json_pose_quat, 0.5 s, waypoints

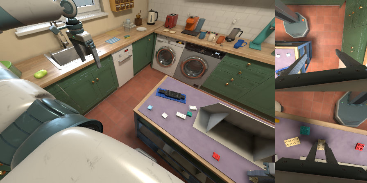R 392 -505 883, 0 0 -100, 10 100 0, 31. L 400 542 1205, 0 0 -100, 0 100 0, 128. Base. Camera 119 39 1530, 54 32 -77, 51 -86 0
{"right": {"position": [0.392, -0.505, 0.883], "rotation": [0.000, 0.049, 0.999, -0.001], "gripper": 0.031}, "left": {"position": [0.400, 0.542, 1.205], "rotation": [0.001, 0.001, -1.000, 0.001], "gripper": 0.128}, "base": [0.000, 0.000, 0.000]}

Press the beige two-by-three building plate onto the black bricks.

{"right": {"position": [0.391, -0.477, 0.923], "rotation": [0.001, 0.084, 0.996, -0.001], "gripper": 0.001}}
